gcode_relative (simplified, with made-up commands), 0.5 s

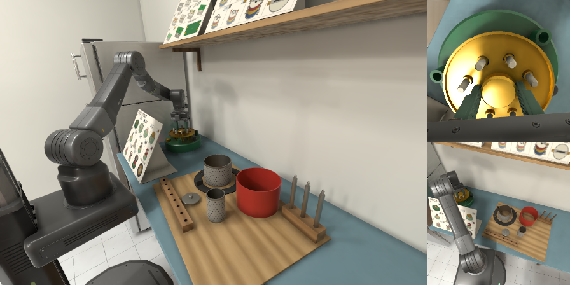R 668 288 112, 0 -1 -100, 49 -87 1, 53. Base. Camera -14 -732 520, 63 67 -39, 72 -70 -4

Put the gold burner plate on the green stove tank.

G91 G1 X-0.1 Y-0.6 Z-1.8 A0.0 B0.0 C0.0 S63.9
